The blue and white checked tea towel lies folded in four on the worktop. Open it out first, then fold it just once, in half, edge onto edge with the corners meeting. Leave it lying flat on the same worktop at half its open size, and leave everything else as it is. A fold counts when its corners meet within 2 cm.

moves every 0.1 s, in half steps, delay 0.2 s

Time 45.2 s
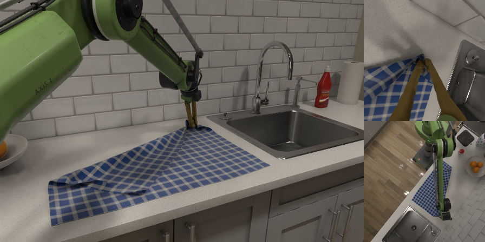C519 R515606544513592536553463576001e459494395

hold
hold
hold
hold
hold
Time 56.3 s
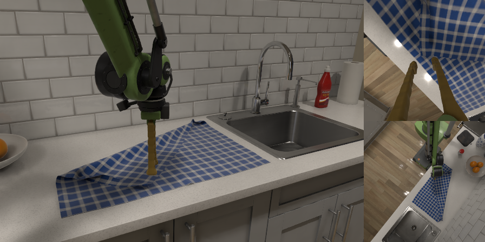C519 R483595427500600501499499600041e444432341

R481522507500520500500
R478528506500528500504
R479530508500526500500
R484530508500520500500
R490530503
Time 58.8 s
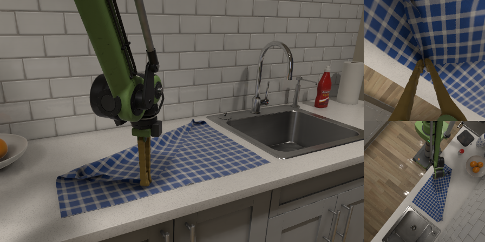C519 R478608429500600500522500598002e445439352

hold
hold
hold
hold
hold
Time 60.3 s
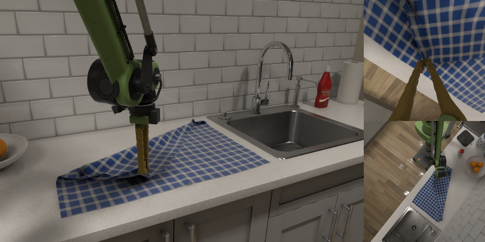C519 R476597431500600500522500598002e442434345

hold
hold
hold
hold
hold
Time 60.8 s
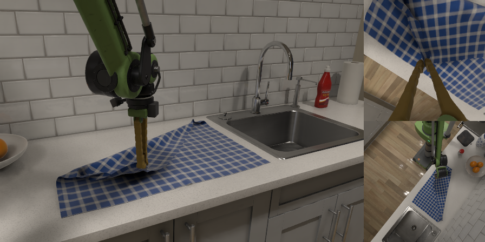C519 R475595431500600500522500598002e441433343

hold
hold
hold
hold
hold
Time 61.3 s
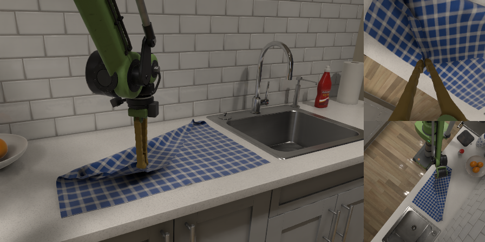C519 R475595431500600500522500598002e441433343

hold
hold
hold
hold
hold
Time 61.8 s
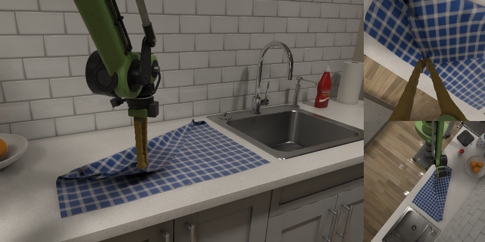C519 R475595431500600500522500598002e441433343

hold
hold
hold
hold
hold
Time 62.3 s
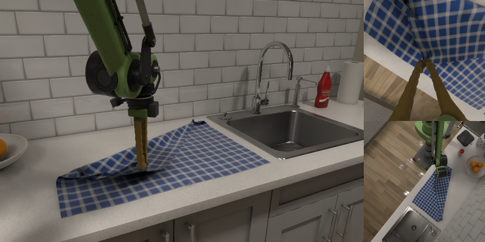C519 R475595431500600500522500598002e441433343

hold
hold
hold
hold
hold
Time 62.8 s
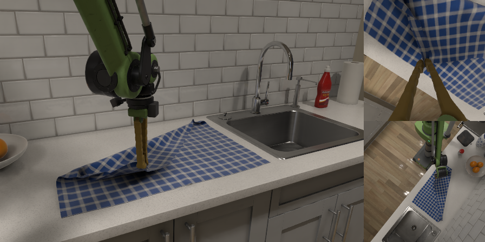C519 R475595431500600500522500598002e441433343

hold
hold
hold
hold
R487484506500494500500
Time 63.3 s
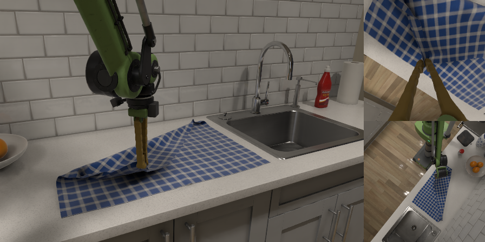C519 R475595431500600500522500597001e441433343

R476470518498486501500
R461452530500478500500
R450438540500470500500
R441426544500466500500
R438428547501466502500
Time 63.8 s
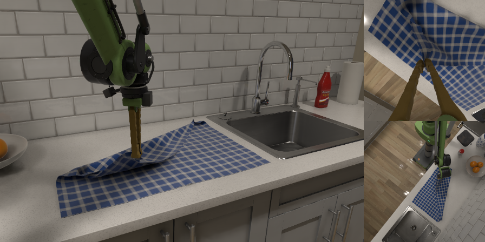C519 R468586437501600499507501600002e436430339

R434434552501462502500
R428442557501460502500
R422454560501458502500
R421464562501456502500
R417478567501454502500
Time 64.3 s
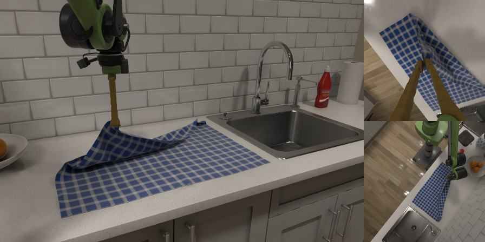C519 R450569452501600499471501596002e429428337

R414488566501454502500
R416500565501454502500
R416508565501454502500
R419518566501452502500
R419530563501452502500
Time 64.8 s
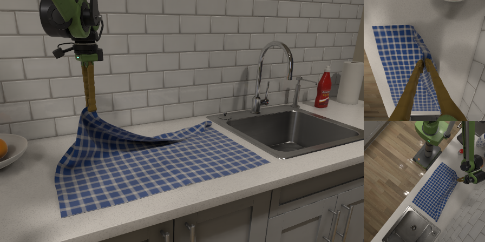C519 R428567470501600499433501575002e422434348

R424540559501450502500
R429546554501450502500
R433554550501448502500
R439562545500448500500
R449564538500452500500
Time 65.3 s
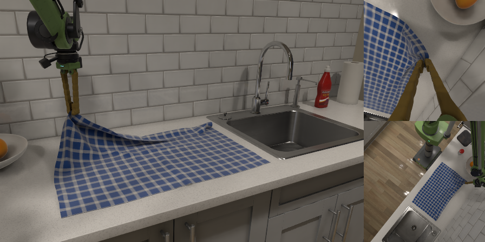C519 R409578486500600499407500536002e414445365

R460558528501460502500
R470556521501474502500
R477554518501484502500
R478554515500488500500
R481554511500490500500
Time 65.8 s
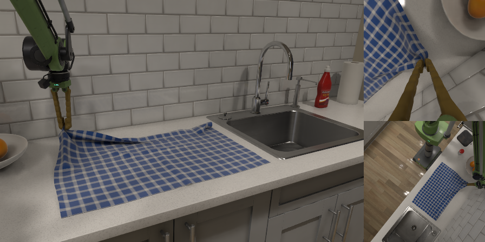C519 R399595494500600499400500505002e410457377

R484548508500490500500
R488540508500492500500
R491522504
hold
R499498498501500502500
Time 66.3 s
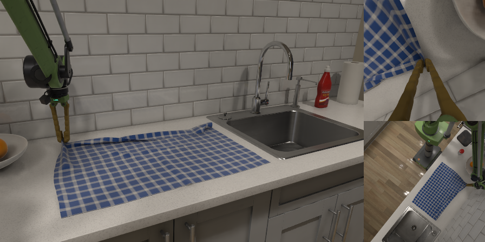C519 R395607496500600499400500497002e407464383

hold
hold
hold
hold
hold
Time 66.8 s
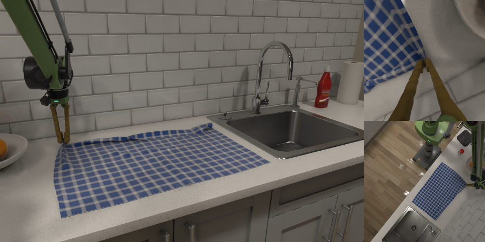C519 R396606496499600500400499497002e408464383

hold
hold
hold
hold
hold
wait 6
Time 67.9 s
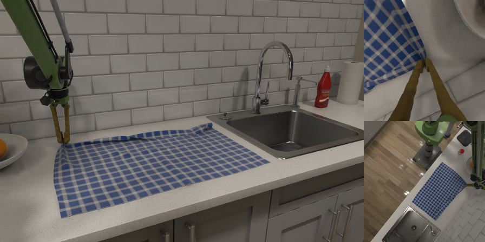C519 R396606496500600500400500497002e408464383

R497500499
hold
hold
hold
hold
hold
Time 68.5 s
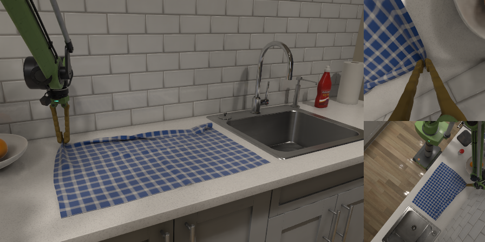C519 R395606496500600500400500497002e408464383

R497500499503500501530
R498500501505500502500
R500502500508498503500
R500504500509498505500
R501502497507500505500
R497502499506500504500
R482500504509500505500
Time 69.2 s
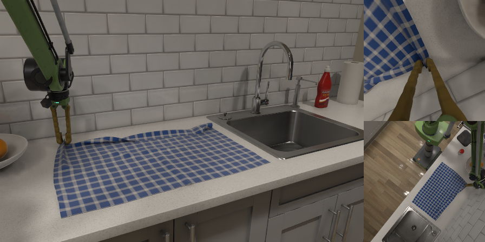C519 R396607496497600505400497496019e409462381

R464498508510500506500
R452498510512500507500
R449492514512500507500
R464468508510500506500
R487446504506502504508
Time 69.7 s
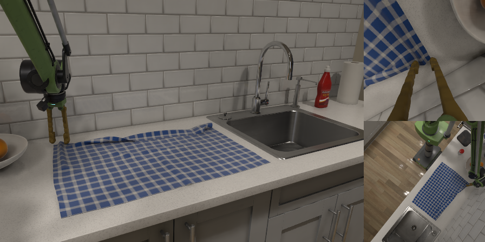C519 R388607499491599515400492495032e406461380

R529446500498508501500
R570462497493516499516
R596474496492522497500
R605478496491524495518
R604484499489522496500
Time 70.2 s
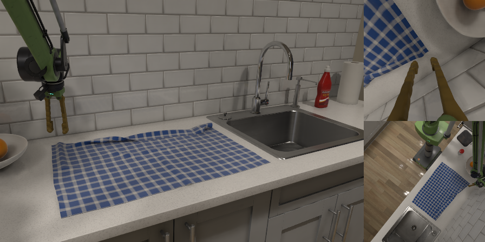C519 R399596499492599515401491506047e412455375

R607488502489522496504
R606488504492524497500
R605492510495526498500
R604500517496528497500
R603502521499530498500
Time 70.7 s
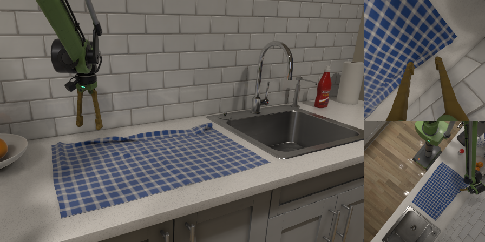C519 R425593500495600508404493527059e424455376

R603502524499530498500
R604504523497528499500
R605506525497528499500
R603504524499528498500
R603504524499528498500
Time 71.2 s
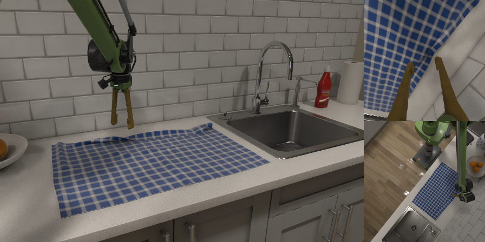C519 R457594507497600506416495554059e436462381

R603504524499528498500
R605506525499530498500
R603504524499528498500
R601502525499528498500
R601504525499528498500
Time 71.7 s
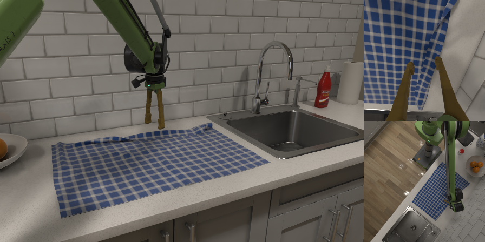C519 R483595512499600505432496573059e449472386

R598504524499528498500
R593504522499526498500
R572504516499520498500
R547502511499514498500
R522498505
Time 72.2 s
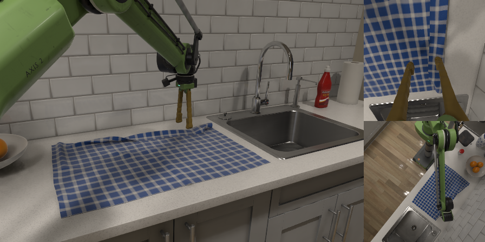C519 R510597519500600503452498588059e460486391

hold
hold
hold
R501498502507502501500
R507498505514504502494
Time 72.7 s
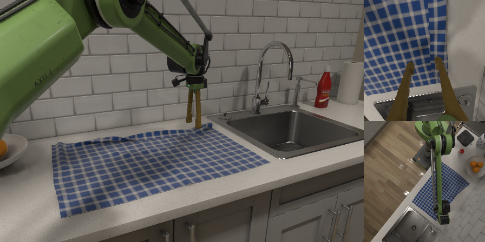C519 R514597520500600502456498590059e462488392

R515498508522504505500
R519500513528506507489
R522500514533508509500
R524498513536508509495
R524498513536508509500
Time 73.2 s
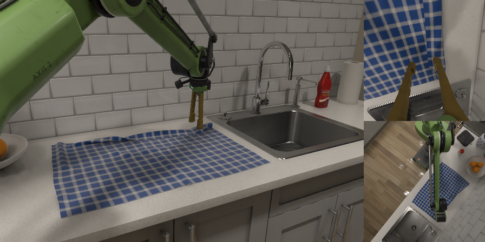C519 R518598522497598520460480590048e465481386

R524498513536508509494
R522496514535506508500
R525496515535508508494
R522498514535508508500
R519502513533506509500
